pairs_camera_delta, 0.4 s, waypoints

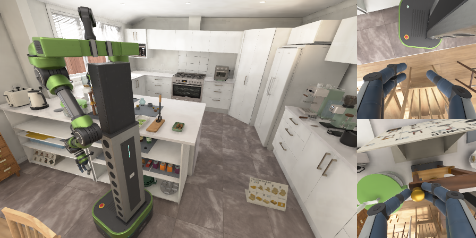R -970 -358 1682, -3 90 44, 95 17 -27, 22, tips 0 -20 145, 12 19 146, -12 21 147. L -666 377 1072, -4 90 43, 86 25 -44, 40, tips 0 29 145, 12 -28 146, -12 -28 146. Base. Camera 1675, 4 -90 -44

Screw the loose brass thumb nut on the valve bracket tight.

R: position x=+0 y=-1 z=+1 rotation rx=+1.4 ry=-31.9 rz=-14.9 grip=+11 thumb thumb_x=+0 thumb_y=-6 thumb_z=+0 index index_x=+0 index_y=+6 index_z=+0 middle middle_x=+0 middle_y=+3 middle_z=+0 | L: position x=+0 y=+0 z=+0 grip=+1 thumb thumb_x=+0 thumb_y=+0 thumb_z=+0 index index_x=+0 index_y=+1 index_z=+0 middle middle_x=+0 middle_y=+1 middle_z=+0 | base forward=+0 left=+0 turn_left=+0.0
